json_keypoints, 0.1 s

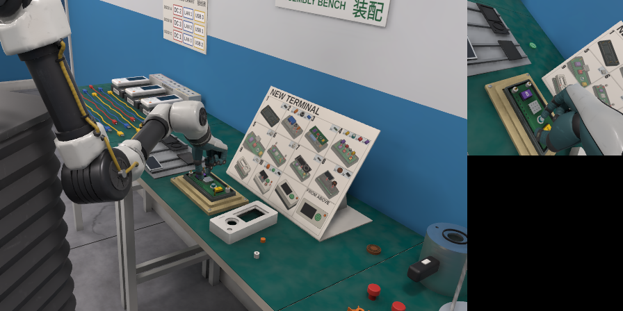R 448 -341 75, 0 0 -100, 98 -20 0, 9, tips 15 30 124, 15 64 125, 6 43 72, -10 40 64, -22 40 57. Base. Camera -598 -696 625, 88 23 -41, 28 -96 5
{"arm": {"points": [448.0, -341.1, 195.0, 434.2, -337.9, 75.0, 462.3, -343.8, 75.0], "thumb": [15.1, 29.8, 124.3], "index": [15.3, 63.9, 125.1], "middle": [6.4, 43.1, 72.4], "ring": [-9.7, 40.1, 64.0], "little": [-21.9, 39.8, 57.5]}, "base": [0.0, 0.0, 0.000]}

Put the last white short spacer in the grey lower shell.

{"arm": {"points": [399.4, -386.0, 189.6, 385.7, -380.5, 69.6, 413.7, -390.8, 69.6], "thumb": [15.3, 29.6, 124.3], "index": [15.7, 64.0, 125.5], "middle": [6.4, 43.1, 74.4], "ring": [-9.7, 40.2, 66.0], "little": [-21.4, 39.8, 58.3]}, "base": [-0.1, 0.0, 0.000]}
